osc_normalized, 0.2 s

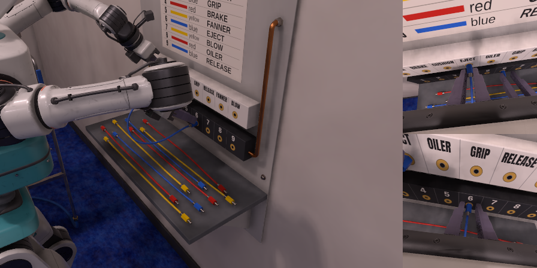R 557 -121 157, 80 3 -60, 4 -100 0, 26. L 553 1 262, 62 -1 -79, -1 -100 0, 16. Camera 7 -901 687, 52 67 -53, 80 -61 1

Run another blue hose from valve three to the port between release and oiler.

[-0.056, -0.003, 0.089, 0.000, 0.000, 0.000, 0.53, -0.059, 0.003, 0.080, 0.008, 0.006, -0.004, 0.57]
